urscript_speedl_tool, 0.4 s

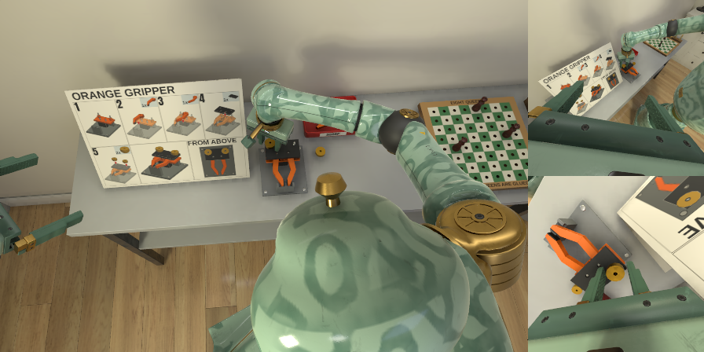R 10 908 469, 0 100 0, -90 0 43, 38. L -329 527 194, 55 57 60, 67 13 -73, 110. Base. Camera 993, -1 93 38, 100 1 0

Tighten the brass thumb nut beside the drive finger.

speedl(in_tool([0.000, 0.000, 0.001, 0.00, 0.00, 0.07]), a=5) # right
rq_move(155) # right
speedl(in_tool([0.000, 0.000, 0.000, 0.00, 0.00, 0.00]), a=5) # left
rq_move(0) # left
set_base([0.000, 0.000, 0.000])
